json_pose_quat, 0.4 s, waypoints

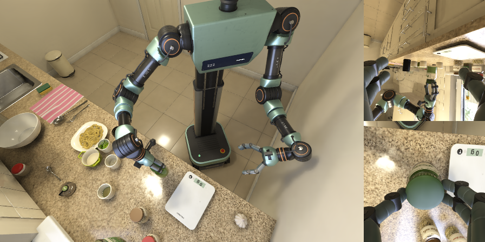R 448 -413 1081, 3 21 -98, 64 75 18, 46, tips 0 -32 145, 12 32 146, -12 31 146. L 489 6 1024, -22 -84 -50, 97 -23 -4, 104, tips 0 61 146, 12 -60 147, -12 -60 147. Camera 712 -280 1815, -54 4 -84, 18 98 -8
{"right": {"position": [0.448, -0.413, 1.081], "rotation": [0.021, -0.339, -0.935, -0.105], "gripper": 0.046, "thumb": [0.000, -0.032, 0.145], "index": [0.012, 0.032, 0.146], "middle": [-0.012, 0.031, 0.146]}, "left": {"position": [0.489, 0.006, 1.024], "rotation": [0.296, 0.674, 0.546, -0.401], "gripper": 0.104, "thumb": [0.000, 0.061, 0.146], "index": [0.012, -0.060, 0.147], "middle": [-0.012, -0.060, 0.147]}}

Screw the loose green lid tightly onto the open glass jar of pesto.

{"right": {"position": [0.430, -0.505, 1.082], "rotation": [0.018, -0.429, -0.901, -0.055], "gripper": 0.032, "thumb": [0.000, -0.006, 0.137], "index": [0.012, 0.009, 0.140], "middle": [-0.012, 0.010, 0.141]}, "left": {"position": [0.490, 0.006, 1.024], "thumb": [0.000, 0.061, 0.145], "index": [0.012, -0.060, 0.146], "middle": [-0.012, -0.061, 0.147]}}
